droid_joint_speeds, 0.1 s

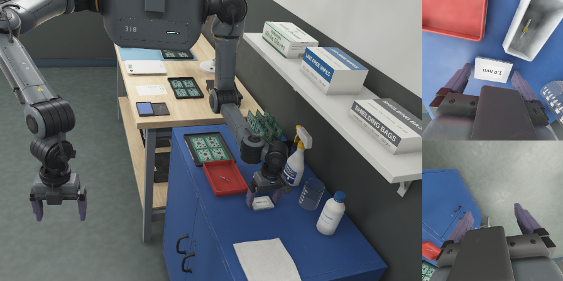R joints 88 27 -113 70 -67 6 135, 575 -223 168, 0 0 -100, 0 -100 0, 94. L joints 1 3 11 90 58 -94 121, 382 397 20, 0 -1 -100, -18 98 0, 94. Torso joints 642. Base. Camera 1258 -21 900, -80 18 -57, 13 98 13

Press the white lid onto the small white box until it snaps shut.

[0.00, 0.00, 0.00, -0.01, 0.00, 0.00, 0.00, 0.00, 0.03, -0.07, 0.07, -0.07, -0.03, 0.09, -0.05, 0.00, 0.000, 0.000, 0.000, 0.00]
